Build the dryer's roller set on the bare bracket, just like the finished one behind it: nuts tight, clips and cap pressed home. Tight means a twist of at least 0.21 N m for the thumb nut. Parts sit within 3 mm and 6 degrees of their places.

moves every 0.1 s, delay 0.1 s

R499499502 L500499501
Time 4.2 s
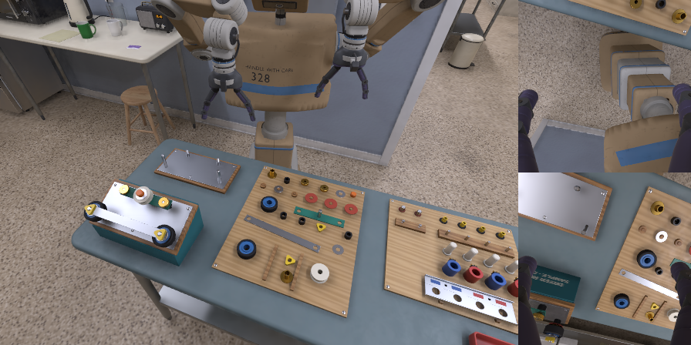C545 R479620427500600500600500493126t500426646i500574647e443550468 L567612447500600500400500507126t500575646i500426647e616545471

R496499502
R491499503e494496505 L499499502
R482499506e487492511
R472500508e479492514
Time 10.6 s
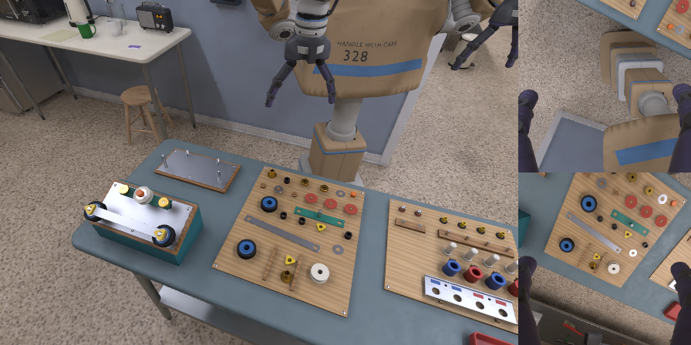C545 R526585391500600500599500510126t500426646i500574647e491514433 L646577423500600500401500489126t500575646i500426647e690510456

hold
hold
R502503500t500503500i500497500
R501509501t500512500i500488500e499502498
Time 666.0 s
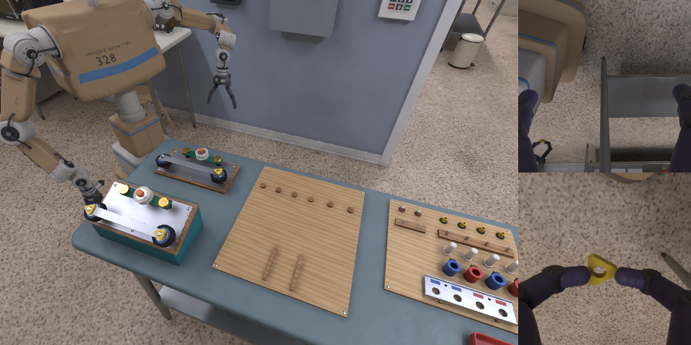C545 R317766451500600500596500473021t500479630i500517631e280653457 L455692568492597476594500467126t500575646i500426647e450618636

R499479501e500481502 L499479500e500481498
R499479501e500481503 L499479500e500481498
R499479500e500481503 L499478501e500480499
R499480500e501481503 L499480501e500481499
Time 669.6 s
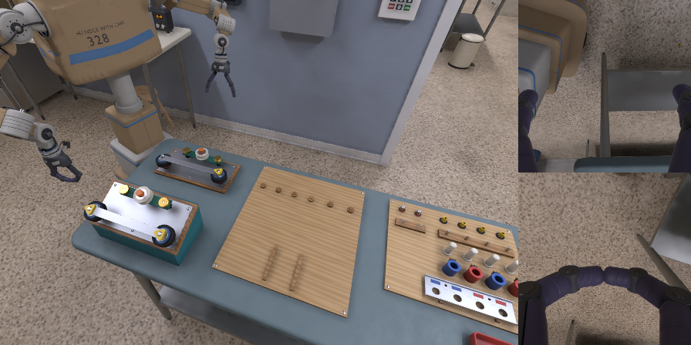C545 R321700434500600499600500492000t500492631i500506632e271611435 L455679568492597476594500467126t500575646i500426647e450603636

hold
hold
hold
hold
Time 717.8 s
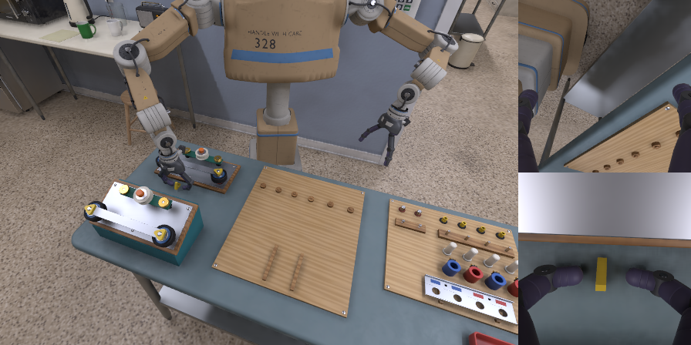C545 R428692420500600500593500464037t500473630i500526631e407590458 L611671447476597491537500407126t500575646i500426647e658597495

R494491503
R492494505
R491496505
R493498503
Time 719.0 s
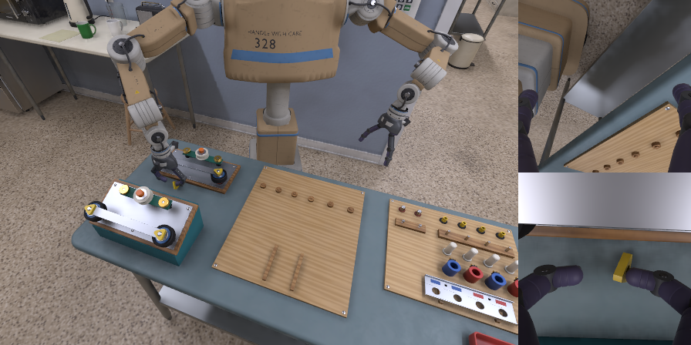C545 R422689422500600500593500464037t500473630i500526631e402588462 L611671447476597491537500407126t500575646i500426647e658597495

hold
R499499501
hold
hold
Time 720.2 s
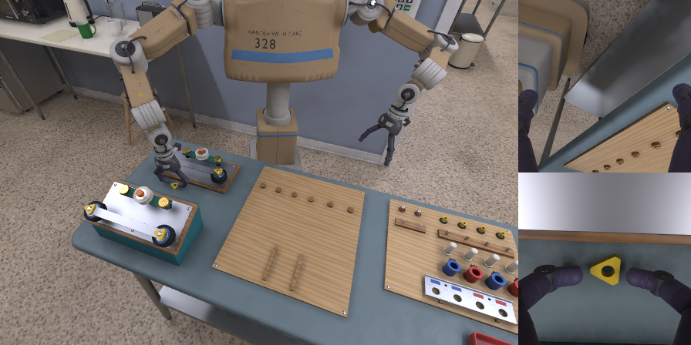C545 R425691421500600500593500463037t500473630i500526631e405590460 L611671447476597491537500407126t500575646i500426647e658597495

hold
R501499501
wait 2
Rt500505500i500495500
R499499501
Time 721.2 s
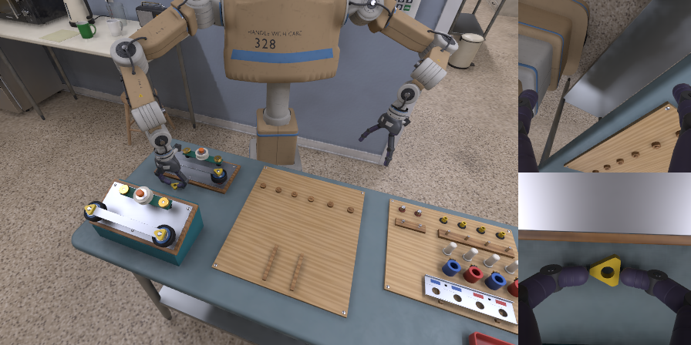C545 R425692421500600500593500464024t500478630i500519631e405590460 L611671447476597491537500407126t500575646i500426647e658597495

Rt500503500i500495500
Rt500504500i500495500
Rt500501499i500497499
Rt500501498i500496497
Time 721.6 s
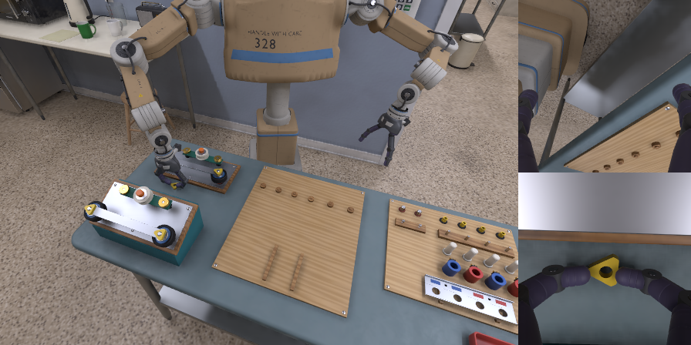C545 R425691421500600500593500463021t500479631i500517632e405590460 L611671448476597491537500407126t500575646i500426647e658597495

hold
Rt500504498i500495497
Ri500495499
hold
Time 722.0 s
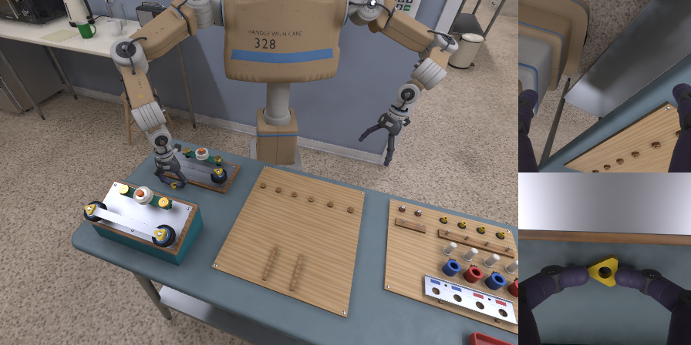C545 R425692421500600500593500464021t500479630i500517631e405590460 L611671447476597491537500407126t500575646i500426647e658597495

hold
hold
hold
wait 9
R500497501
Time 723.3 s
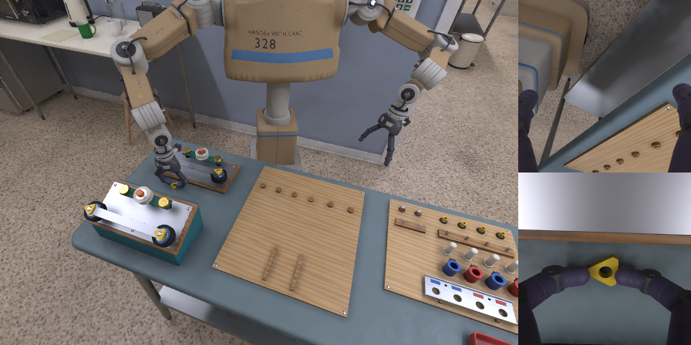C545 R425692421500600500593500463021t500479630i500517631e405590460 L611671447476597491537500407126t500575646i500426647e658597495

R500495501
R500491501
R500489501
R500493501
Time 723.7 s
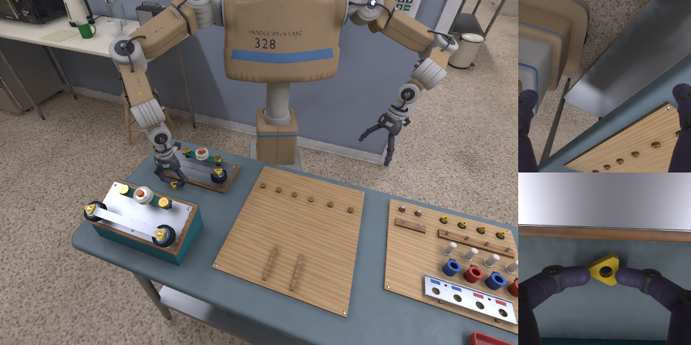C545 R425689421500600500593500464021t500479630i500517632e404588460 L611671447476597491537500407126t500575646i500426647e658597495

R500497501
R500498501t500503499i500494496
hold
R500497501
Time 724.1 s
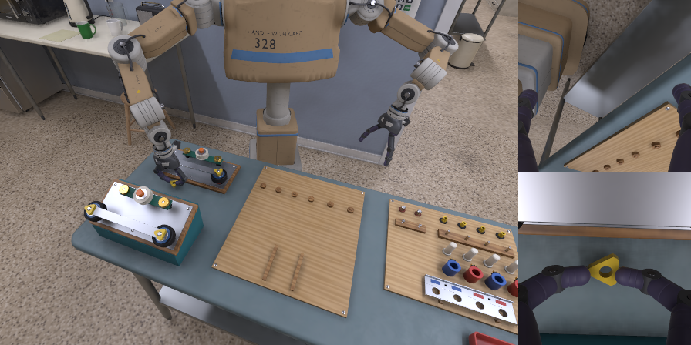C545 R425688421500600500593500463021t500479631i500517631e404588460 L611671447476597491537500407126t500575646i500426647e658597495

R500491501
R499484501
R497478503500499500500
R496473506
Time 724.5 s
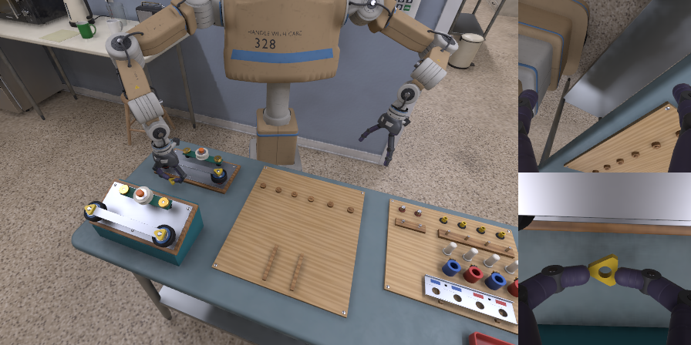C545 R424682421500600500593500464021t500479631i500516631e402585461 L611671447476597491537500407126t500575646i500426647e658597495

R493470513500499500500
R489471521
R485479528
R482487531
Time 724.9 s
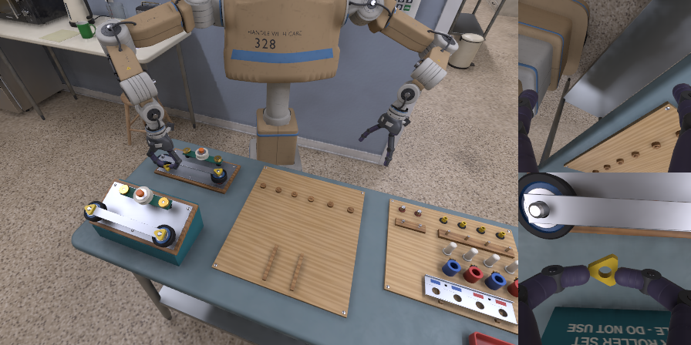C545 R419670431499600499594500465021t500479631i500516631e393579470 L611671448476597491537500407126t500575646i500426647e658597495

R482494530
R484498528
R489501523
R493502516
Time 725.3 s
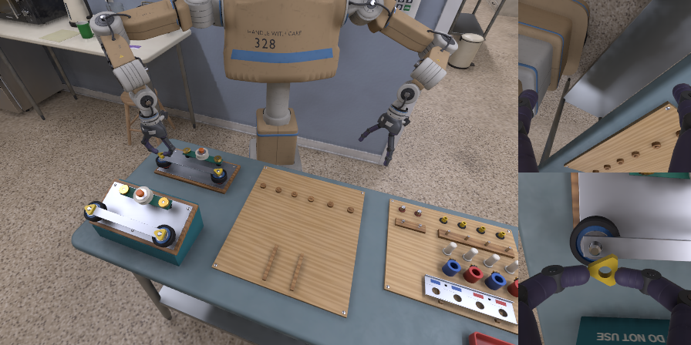C545 R413670441500600500594500465021t500479631i500516631e387577481 L611671448476597491537500407126t500575646i500426647e658597495

R496501508
hold
hold
hold
Ri500495498
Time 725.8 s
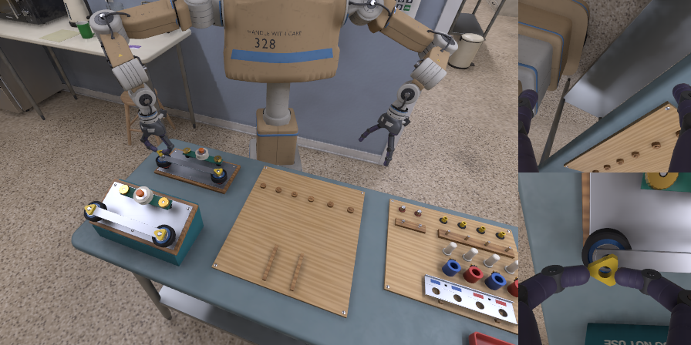C545 R412670443500600500594500465021t500479631i500516631e386577483 L611671447476597491537500407126t500575646i500426647e658597495

hold
hold
R501499501
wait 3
R501499501
R501501501
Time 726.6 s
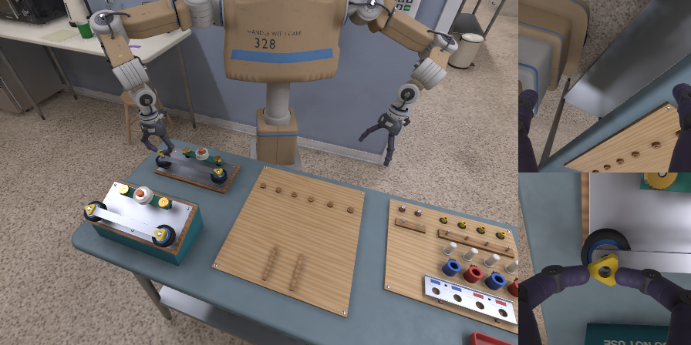C545 R412671443500600500594500465021t500479631i500516631e386577482 L611671447476597491537500407126t500575646i500426647e658597495

R501502501500499500500
R500502501
R500502501
R500502501
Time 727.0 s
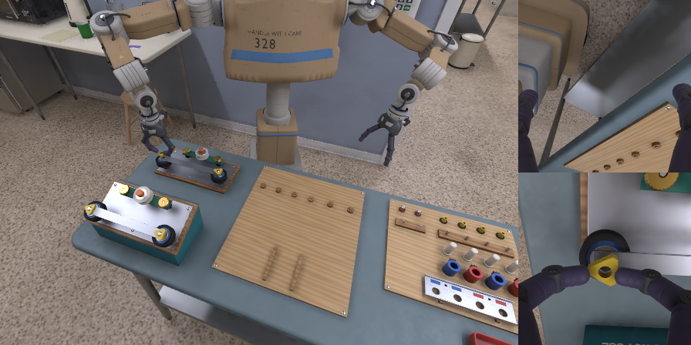C545 R413672443500600500594500466021t500479631i500516631e387578482 L611671447476597491537500407126t500575646i500426647e658597495

R500502501
R500502501
R500502501
R500502501
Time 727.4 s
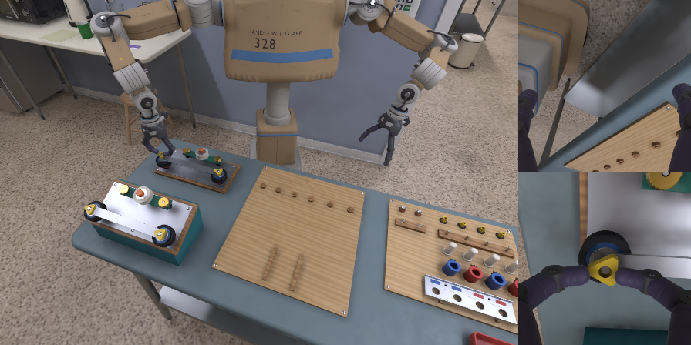C545 R413673443500600500594500466021t500479631i500516631e387578482 L611671447476597491537500407126t500575646i500426647e658597495

R500502501
hold
R500500502
R501500502
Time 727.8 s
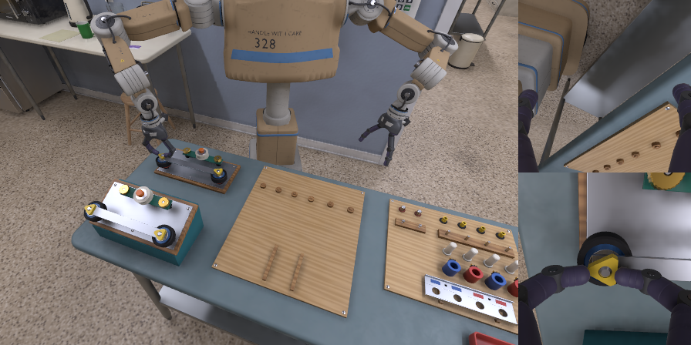C545 R413674443500600500594500466021t500479631i500516631e387579482 L611671447476597491537500407126t500575646i500426647e658597495

R501500501
R500500501
R500501501
hold
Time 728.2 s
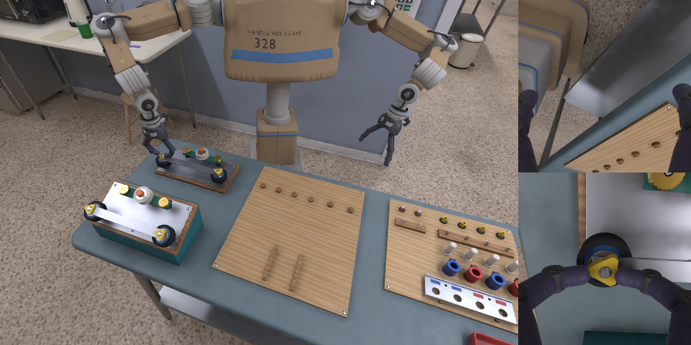C545 R413675443500600500594500466021t500479630i500517631e387579481 L611671448476597491537500407126t500575646i500426647e658597495

R500502501
hold
R500499501
hold
hold
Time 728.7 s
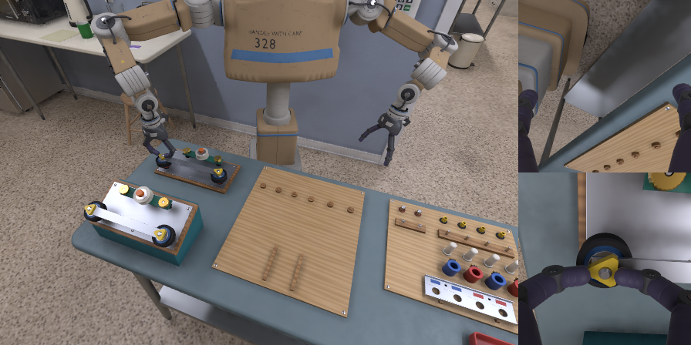C545 R413675443500600500594500466020t500479630i500516631e387579481 L611671447476597491537500407126t500575646i500426647e658597495

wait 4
Rt500501499i500498499
R500498502t500499500i500501500
Rt500497500i500503500
Rt500495500i500505500
R500497501t500498500i500506500
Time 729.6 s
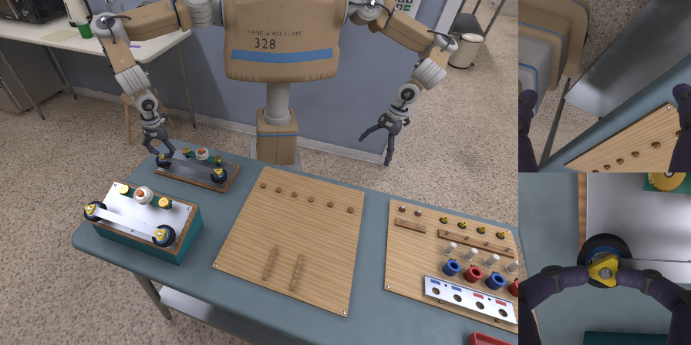C545 R413675443500600500594500466027t500476630i500519631e387579482 L611671447476597491537500407126t500575646i500426647e658597495

R500495501i500504500
R500493500
R501493500t500501500
hold
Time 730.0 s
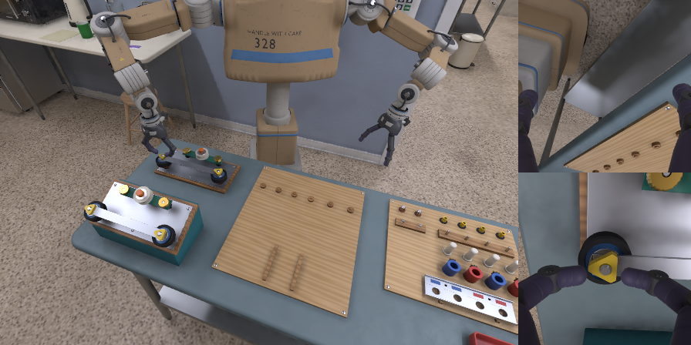C545 R413673443500600500594500466029t500477630i500522631e387578482 L611671447476597491537500407126t500575646i500426647e658597495

R500498501
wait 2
Rt500505500i500495500
hold
Ri500495500
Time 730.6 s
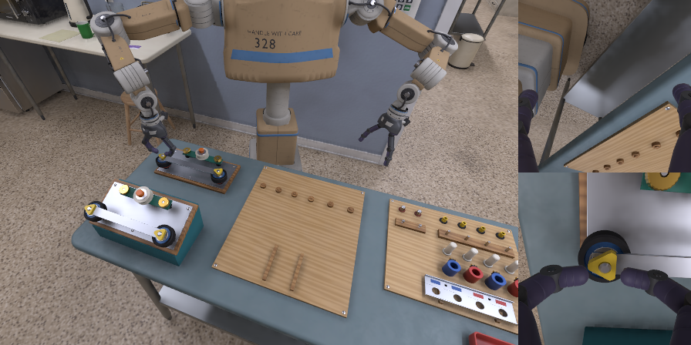C545 R413673443500600500594500466022t500481630i500519631e387578482 L611671447476597491537500407126t500575646i500426647e658597495

Rt500503500i500495500
Ri500495500
Rt500503500
Rt500503500i500498500
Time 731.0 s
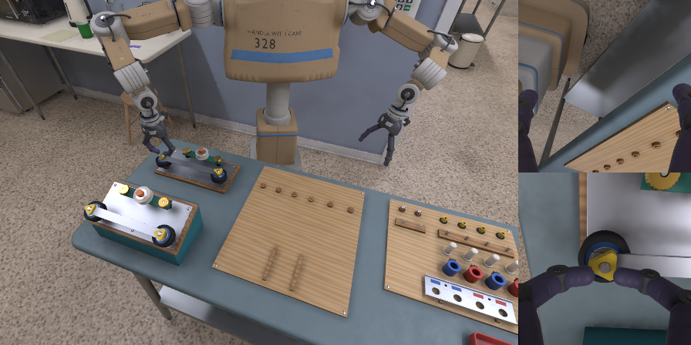C545 R413673443500600500594500466013t500484630i500514631e387578482 L611671447476597491537500407126t500575646i500426647e658597495

Rt500502499i500496498
Rt500502500i500499500
Rt500501500i500501500
Ri500502501
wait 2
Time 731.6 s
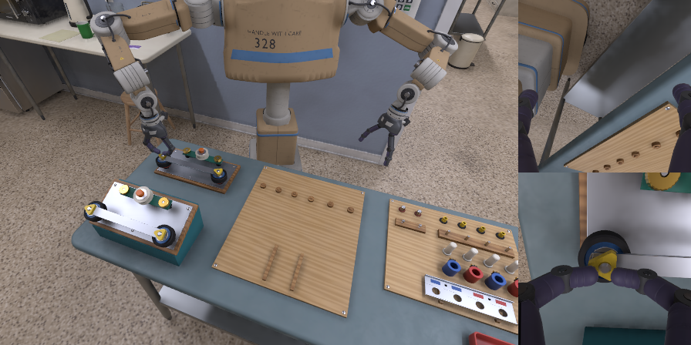C545 R413673443500600500594500466010t500486630i500513631e387578482 L611671447476597491537500407126t500575646i500426647e658597495

hold
R500500501
R501502501
R501502501
R501501501
R500501501
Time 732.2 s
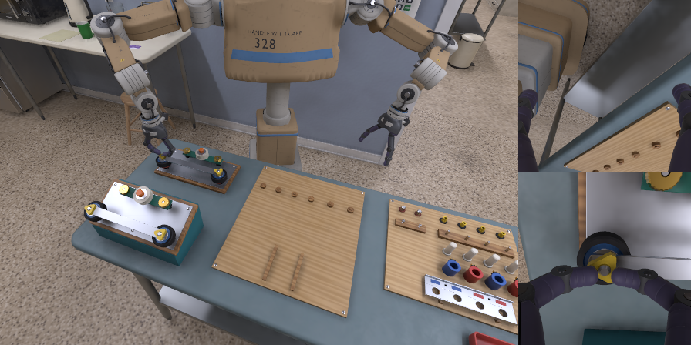C545 R413674443500600500594500466010t500486630i500513631e387579481 L611671447476597491537500407126t500575646i500426647e658597495

R500500501
R500500501
hold
R500500501
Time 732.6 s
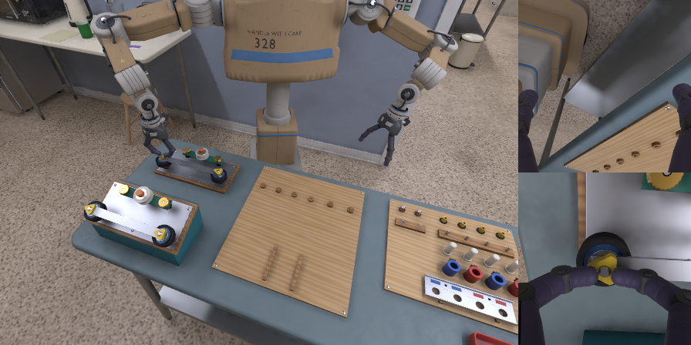C545 R413674443500600500594500466010t500486630i500513630e387579481 L611671448476597491537500407126t500575646i500426647e658597495

R501500501
R501501501
hold
R500501501t500499501
R500502501
hold
R500502502
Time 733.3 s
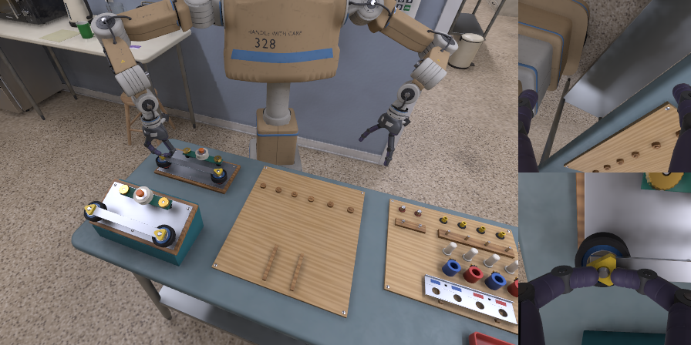C545 R413675443500600500594500466009t500487629i500513630e387579481 L611671448476597491537500407126t500575646i500426647e658597495

R500503502
R500503501i500501502
R500504501
hold
R499499501t500499503
hold
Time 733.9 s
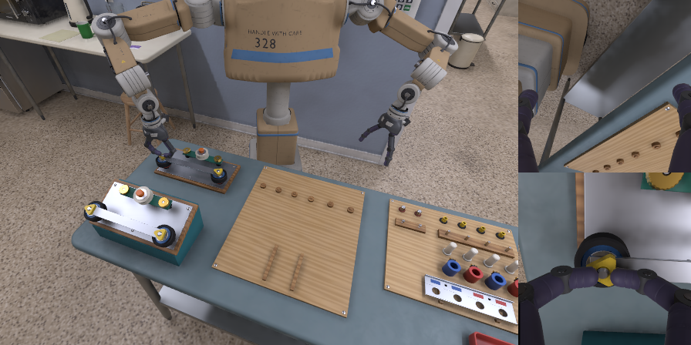C545 R413675443500600500594500466010t500487629i500513630e387579481 L611671448476597491537500407126t500575646i500426647e658597495

hold
R500501502
Rt500499501
hold
hold
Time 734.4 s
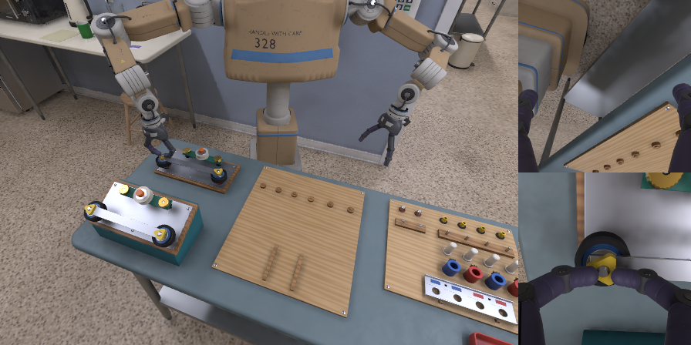C545 R413675443500600500594500466010t500486630i500513631e387579481 L611671447476597491537500407126t500575646i500426647e658597495

R500503502
R500505502
R500506502t500499501
R499506502i500500501
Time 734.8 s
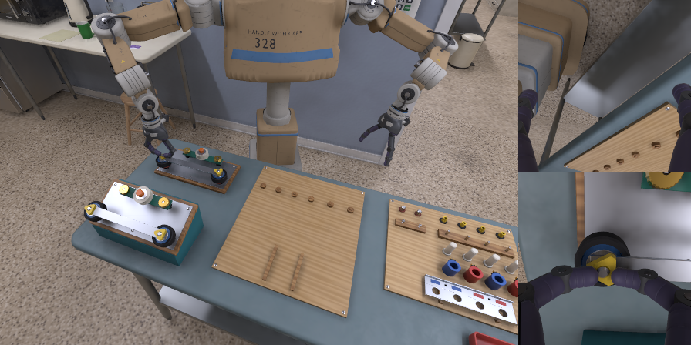C545 R413675443499600500594500466010t500486629i500513630e387579481 L611671448476597491537500407126t500575646i500426647e658597495

Rt500498501i500501501
R499506502t500500501i500498500
Rt500502500i500496499
R499506503
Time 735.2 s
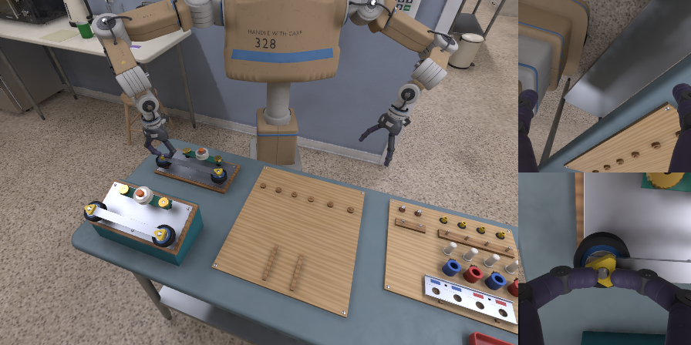C545 R413675443499600500594501466008t500487627i500512628e387580481 L611671448476597491537500407126t500575646i500426647e658597495

hold
R500506502t500502501i500497500
Ri500496500
R500506502t500503501i500495500
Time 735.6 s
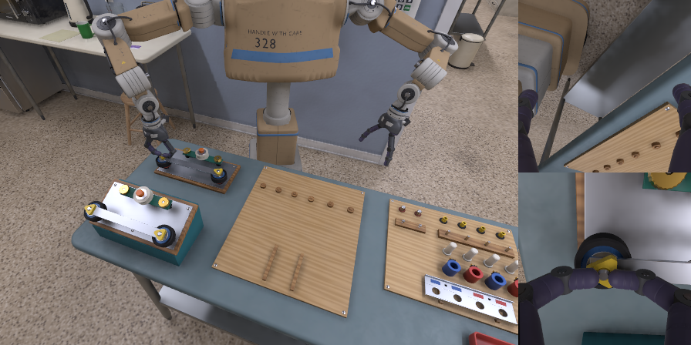C545 R413676443499600500594501466007t500487626i500511627e387580481 L611671448476597491537500407126t500575646i500426647e658597495

hold
Rt500504500i500494499
hold
Ri500495499
Rt500503501
R499499501
hold
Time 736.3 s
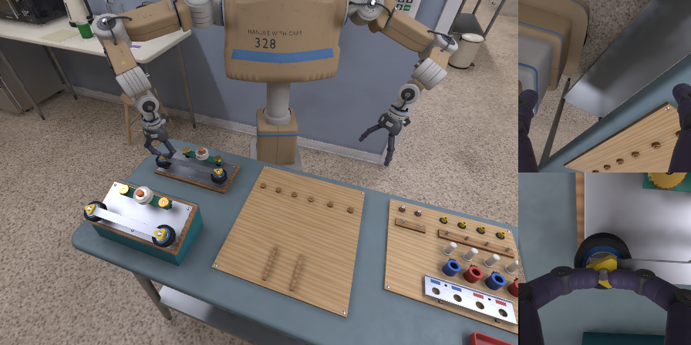C545 R413675443499600500594501466007t500487628i500511628e387580481 L611671447476597491537500407126t500575646i500426647e658597495

R500500502t500503500
R500497503t500502500i500496499
R500493503t500501500i500498500
R500492502i500499500
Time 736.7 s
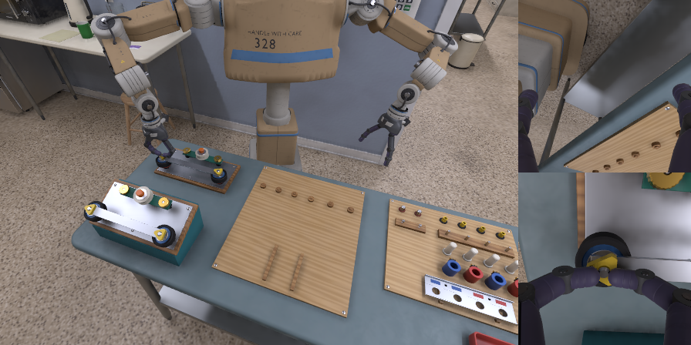C545 R413674443500600500594500466005t500488628i500510629e387579482 L611671447476597491537500407126t500575646i500426647e658597495

Rt500499501i500502501
Rt500498502i500504502
hold
hold
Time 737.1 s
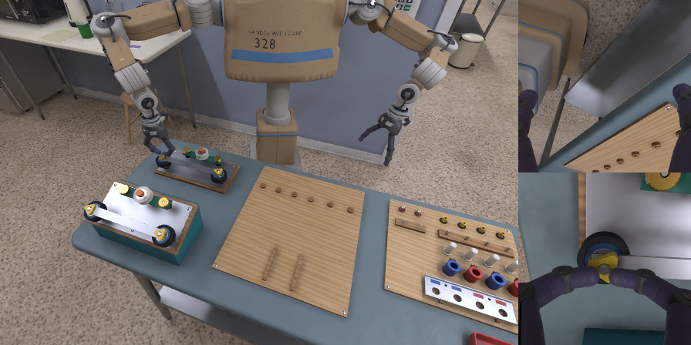C545 R413673443500600500594500466010t500486630i500513631e387579482 L611671447476597491537500407126t500575646i500426647e658597495

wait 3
R500498501t500499500
R500494501t500487500i500513500
R500490501t500487500
R500490502
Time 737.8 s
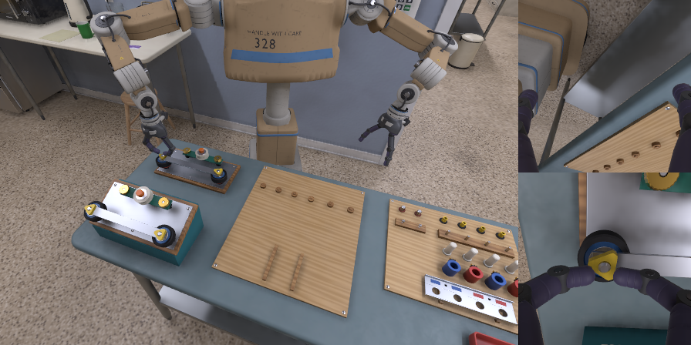C545 R413671443500600500594500466028t500477630i500521631e387578482 L611671447476597491537500407126t500575646i500426647e658597495

R500491502i500505500
R500494501
hold
hold
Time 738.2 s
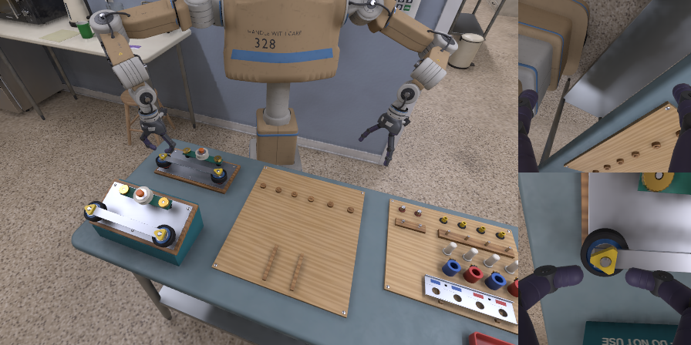C545 R413669443500600500594500466036t500473630i500526631e386577483 L611671447476597491537500407126t500575646i500426647e658597495

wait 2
R500498501 L500501501
Re500504500 L500506501e500508499
Re499509501 L500511501e500513499
Re499511501 L500513502e500516499
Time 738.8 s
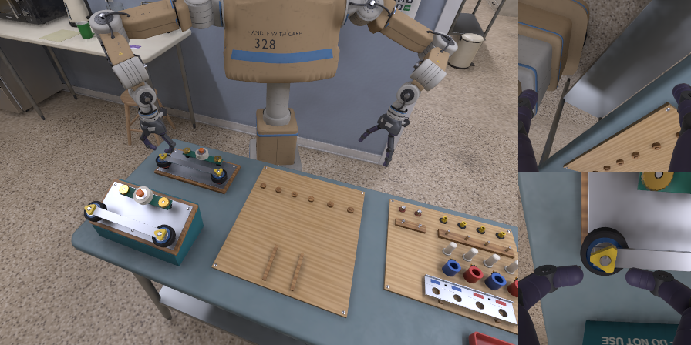C545 R413669443500600500594500466036t500473630i500526631e386579483 L610673447476597491537500407126t500575646i500426647e658600495

Re499511501 L500515501e500517499
Re499512500 L501516501e500517499
Re500512500 L501514501e500516499
Re500510499 L500511501e499513499
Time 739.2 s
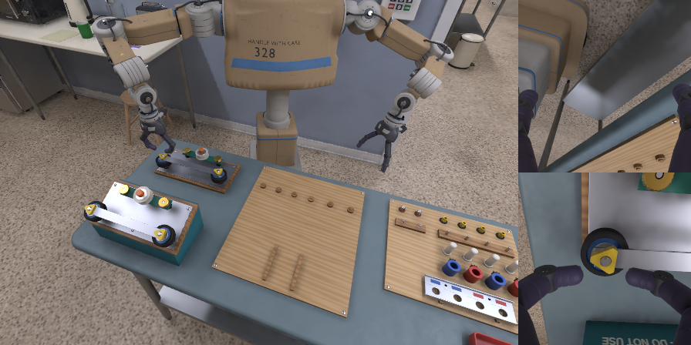C545 R413669443500600500594500466036t500473630i500526631e385584484 L611681448476597491537500407126t500575646i500426647e658607495

R500500501e501506498 L500507501e499509499
L500503501
R501499501
hold
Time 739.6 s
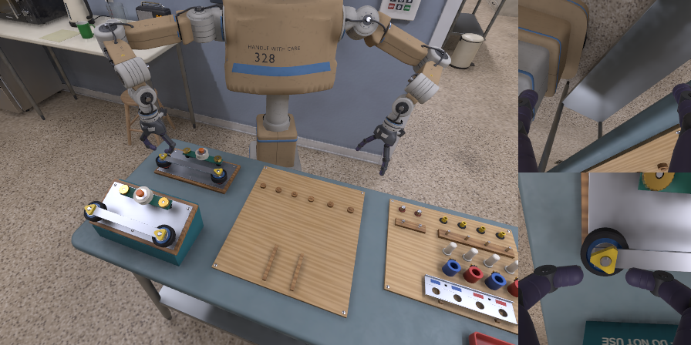C545 R413669443500600500594500466036t500473630i500526631e385585484 L611683447476597491537500407126t500575646i500426647e658609495

R500499501
hold
Rt500499500i500501500
R500499501500497500500
R500499501500494500500
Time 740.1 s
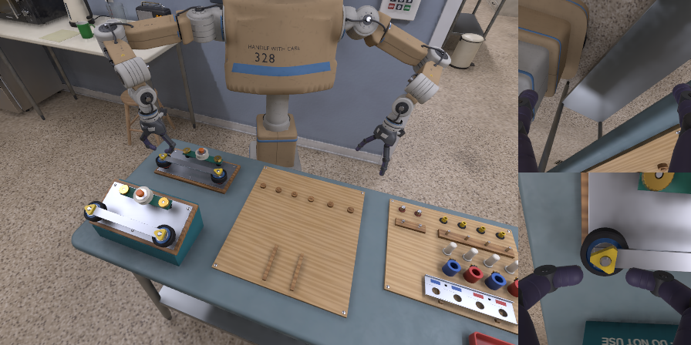C545 R413669443500600500595500469038t500473630i500527631e385585484 L611683447476597491537500407126t500575646i500426647e658609495

R501499501500491500500
R501499501500488500500e501495498
R500500501500485500500 Le500501499
R500500501499484500500e500495498
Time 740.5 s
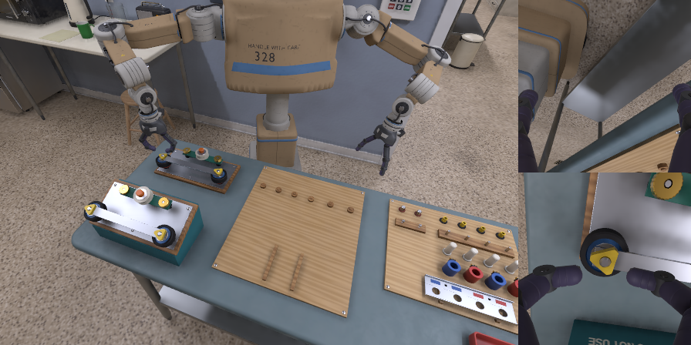C545 R413670443500600500599500488038t500472630i500527631e385585484 L610684448476597491537500407126t500575646i500426647e658609495

R501500502500483500500
R501499501500483500500
R500500502500483500500
R500499501500483500500
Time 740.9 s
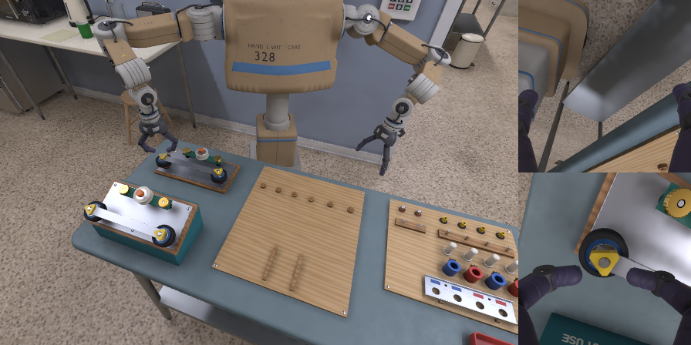C545 R413670443500600500599500514038t500472630i500527631e385583484 L611683447476597491537500407126t500575646i500426647e658608495

R500500501500483500500
R500500501500484500500
R500500501500483500500e500497499
R501500501499483500500
